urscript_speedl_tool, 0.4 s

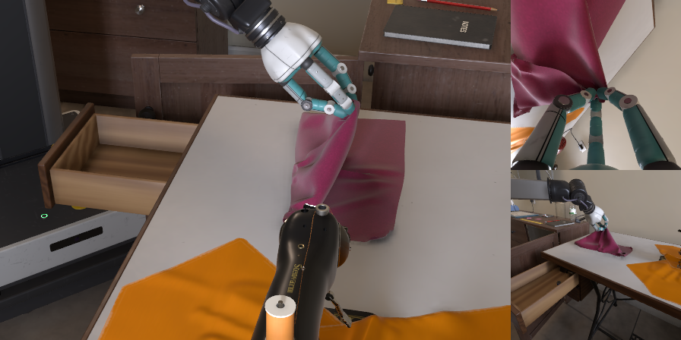R 131 579 1073, 72 66 -22, 66 -75 -10, 1, tips 0 -8 148, 8 5 148, -7 4 148. Camera 1458, 0 54 84, 100 0 0

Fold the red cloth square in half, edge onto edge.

speedl(in_tool([0.016, -0.006, 0.134, 0.67, -0.18, -0.11]), a=5)
rq_move(255)
set_thumb([0.000, 0.000, 0.000])
set_index([0.000, 0.000, 0.000])
set_middle([0.000, 0.000, 0.000])
